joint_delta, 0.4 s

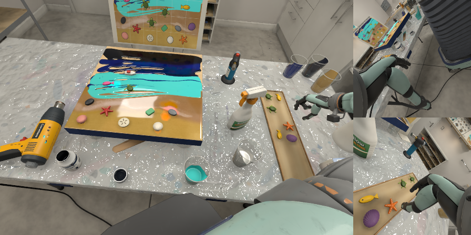R joints -19 43 50 93 92 -85 -6, 254 -649 100, 0 -1 -100, 99 -14 0, 21, tips 13 16 104, 13 62 105, 5 36 63. L joints -21 68 21 90 139 -99 -53, 270 517 101, -7 -3 -100, -41 91 0, 81, tips 13 16 100, 18 -95 101, 3 -95 102. Torso joints 256. Base. Head -25 50. Camera 116 -33 610, 49 -27 -83, -42 -91 5

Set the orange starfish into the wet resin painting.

R524441485470431547453501t500500500i500499500m500500501 L498501502501501500501500t500500500i500500500 T499 B500500500 E501500
